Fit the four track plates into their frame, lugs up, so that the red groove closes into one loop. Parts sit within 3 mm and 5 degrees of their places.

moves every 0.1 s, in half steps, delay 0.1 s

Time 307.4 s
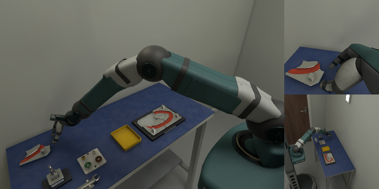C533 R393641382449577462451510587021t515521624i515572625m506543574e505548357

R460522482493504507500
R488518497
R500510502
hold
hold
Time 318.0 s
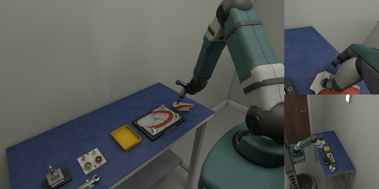C533 R551650463458590510538507592013t515527625i516568626m507544574e571522396

R502508500t500505500i500494500
R502502500t500505500i500494500
Ri501494500
Rt500507498i501493498
Rt501519493i503482493m500500498
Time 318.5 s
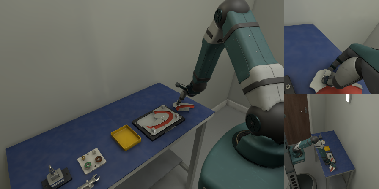C533 R551653463459591510537507593005t515532625i516560627m507544574e571523398

Rt503530487i505472486m500500497
Rt504532485i506470484m500500497
Rt504533485i506469484m500500497
Rm500500497
Rm500500497
Rm500500497
R500498500
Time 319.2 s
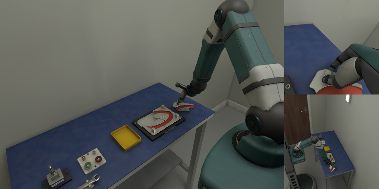C533 R551653463459591510537507593002t515534625i516559625m507544568e571524398

R498496500m500500497
R498484500
R496470498500498500500m500500497
R485452489498492496500
R466440479495484492500
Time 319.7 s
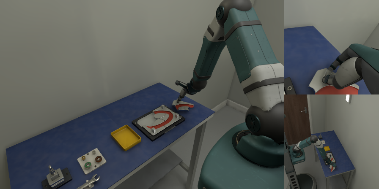C533 R550649463459591509536507593002t515534625i516559625m507544564e571521396

R443448467493474489500
R425466457490464485500
R415478452490460483500
R413484450490458483500
R413488448490456483500
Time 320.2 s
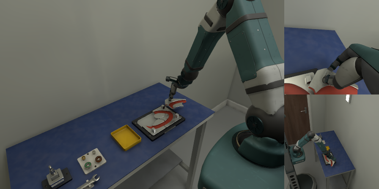C533 R534639452471595492509511599002t515534625i516559625m507544563e565512384

R411490450490456483500
R411492450490456483500
R411496448492456483500
R410500446492454485500
R410504446492456485500
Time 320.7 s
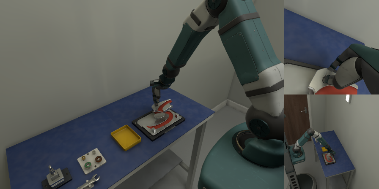C533 R512637438494597477470520593002t515534625i516559625m507544563e556511379

R417506450492458485500
R427510455495462486500
R447512467497474492500
R468510481498486496500
R485506491500494498500
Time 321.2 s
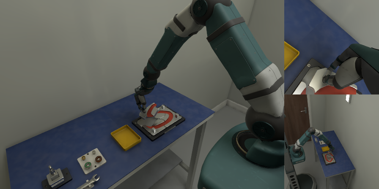C533 R495640427512596474446528579002t515534625i516559625m507544563e545514376

Rt506533485m500501499
R500498498500500500500
hold
R500500500
R496504502498502498500
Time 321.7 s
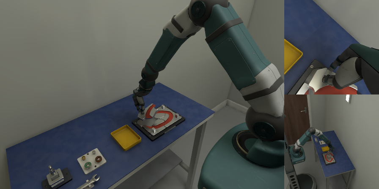C533 R493641426514596474444529578003t515534625i516559625m507545562e544515376

R492510503494504497500
R494520503
R498526502
R500526502
R502526502
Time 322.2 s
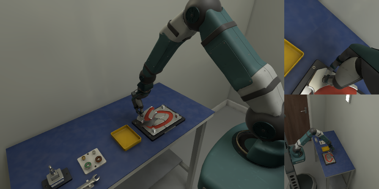C533 R492646426514595471446532578003t515534625i516559625m507545562e541519379

R502518502
R502510502
R498504504
R497500508
R496498504
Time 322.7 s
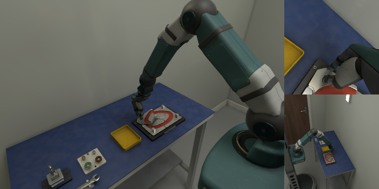C533 R492650427514595471446532578003t515534625i516559625m507545562e539521381

R496498500
R496498498
R496500498502502502500
R502502496507502507500
R506504495513500511500
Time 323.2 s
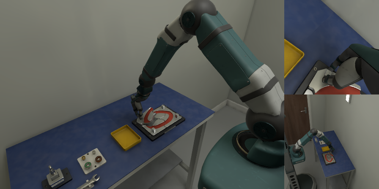C533 R491650427513595472446530578003t515534625i516558625m507545562e539522381

R510506495517500514500
R512506495517500514500
R510508495515500513500
R508508497513500509500
R506506497507500505500
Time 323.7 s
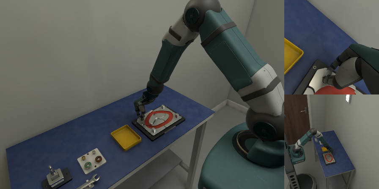C533 R493651426501599486443512581003t515534625i516559625m507545562e541519379

hold
hold
R500504500t505526490i504477490
Rt502509497i501492497
Rt500499500i500501500
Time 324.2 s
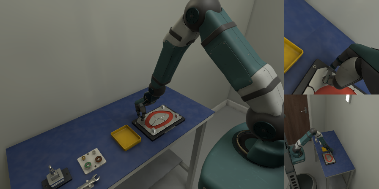C533 R493651426499599488443509582003t514534625i516559625m507545562e541519379

Rt500497500i499503500
Rt500496500i499505500
R502500500t501484499i499517499m500499505
Rt501482499i500518500m500499504
R502500500t501487500i500513500m499499509
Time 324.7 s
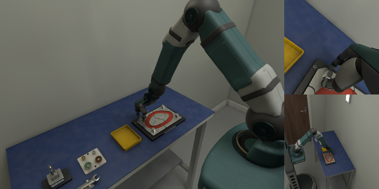C533 R493651426499599488443510582020t515522625i515571625m507544565e541519379

Rt500495500
Rm500500506
hold
hold
R500498500m500500501
R500488500
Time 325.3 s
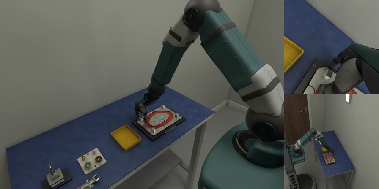C533 R493652426499599488443510582033t515514624i515579625m507543574e541519379

R502474500
R512450501500502500500
R528430499500506500500
R556426497500510500500
R578430496500514500500
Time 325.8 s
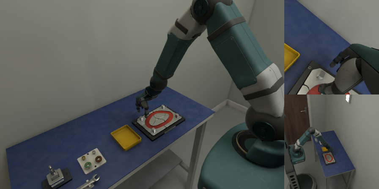C533 R496641426499599488445509583033t515514624i515579625m506543574e546512374

R592438497500518500500
R600446498500520500500
R604452498498522498500
R604456500498522498500
R597462501500520498500
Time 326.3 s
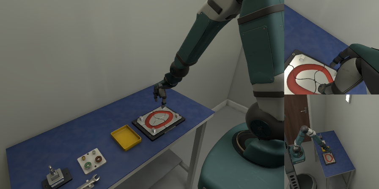C533 R520625425496599489459509591033t515514624i515579625m506543574e564500361

R584466500500518498500
R560472500500514498500
R534478503500508498500
R516488502
R508496503
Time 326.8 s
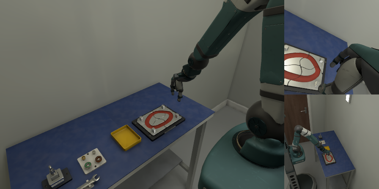C533 R538616424495599489473509596033t515514624i515579625m506543574e574495351

hold
hold
hold
hold
R500500500
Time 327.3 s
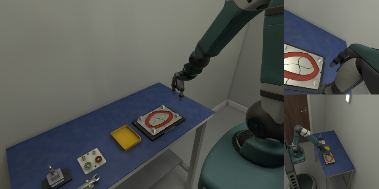C533 R539616424495599489473509596033t515514624i515579625m506543574e575495350

hold
hold
hold
hold
hold
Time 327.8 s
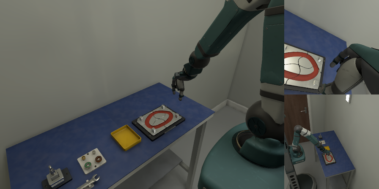C533 R539616425495599489473509596033t515514624i515579625m506543574e575495350

done
